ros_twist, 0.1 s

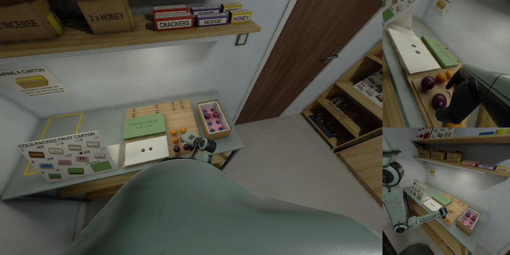R 472 -58 80, 12 7 -99, 85 50 14, 37, tips 19 17 149, 19 95 150, 8 52 90, -13 48 80. Base. Head -12 57. Camera 97 -14 890, 53 -11 -84, -20 -98 0

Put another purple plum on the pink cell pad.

twist: {linear: {x: 0.004, y: -0.001, z: -0.063}, angular: {x: 0.00, y: 0.00, z: 0.00}}
gripper: {position: 0.037}
thumb: {thumb_x: 0.000, thumb_y: 0.000, thumb_z: 0.000}
index: {index_x: 0.000, index_y: 0.000, index_z: 0.000}
middle: {middle_x: 0.000, middle_y: 0.000, middle_z: 0.000}
ring: {ring_x: 0.000, ring_y: 0.000, ring_z: 0.000}
cmd_vel: {linear: {x: 0.000, y: 0.000}, angular: {z: 0.00}}
head: {pan: 0.00, tilt: 0.00}
